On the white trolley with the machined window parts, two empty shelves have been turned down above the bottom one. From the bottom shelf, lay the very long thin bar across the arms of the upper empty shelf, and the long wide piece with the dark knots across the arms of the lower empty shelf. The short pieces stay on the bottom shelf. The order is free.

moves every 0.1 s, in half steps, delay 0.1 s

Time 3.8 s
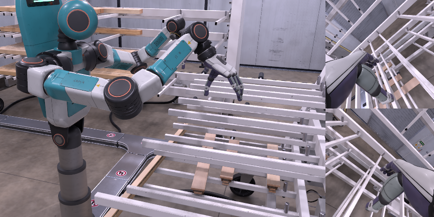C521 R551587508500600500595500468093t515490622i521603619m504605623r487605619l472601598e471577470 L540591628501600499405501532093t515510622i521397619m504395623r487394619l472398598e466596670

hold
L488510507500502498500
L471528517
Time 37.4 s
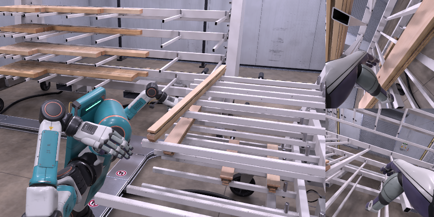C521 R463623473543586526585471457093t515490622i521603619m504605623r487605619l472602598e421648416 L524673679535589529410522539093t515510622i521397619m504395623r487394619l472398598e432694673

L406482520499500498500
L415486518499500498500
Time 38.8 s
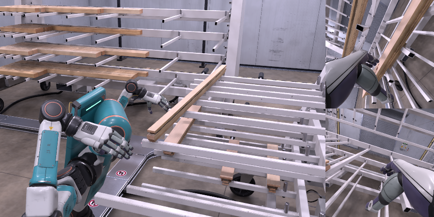C521 R463623473543586526585471457093t515490622i521603619m504605623r487605619l472602598e421648416 L498669684537589528411524540093t515510622i521397619m504395623r487394619l472398598e420701667

done
